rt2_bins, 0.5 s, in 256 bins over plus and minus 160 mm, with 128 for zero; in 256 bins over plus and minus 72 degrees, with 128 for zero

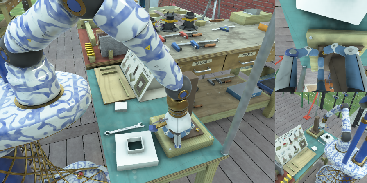R 500 -215 813, 15 8 -99, 45 88 14, 20, tips 0 -17 132, 21 3 133, -14 7 132. Base. Camera 224 -611 1349, 25 78 -57, 95 -31 -2

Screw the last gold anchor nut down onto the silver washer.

0 120 133 128 121 136 126 226 128 128 128 127 128 128 128 128 128 128 128 128
